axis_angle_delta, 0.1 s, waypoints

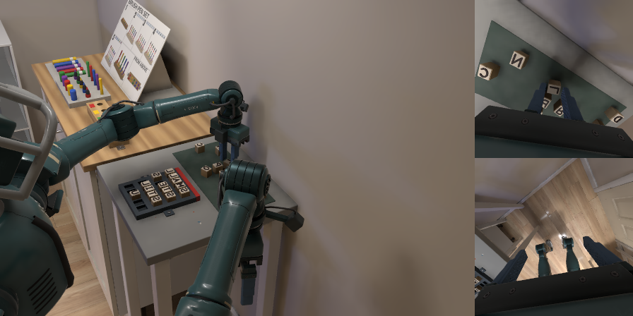R 478 -64 169, 0 0 -100, 0 -100 0, 110. L 531 493 36, 0 0 -100, 65 -76 0, 31. Base. Camera 359 -667 837, 14 82 -56, 99 -14 3

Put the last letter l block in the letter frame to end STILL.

right position: 0.0 0.0 0.0
left position: 0.0 0.0 -1.0
base: 0.1 0.0 0.0
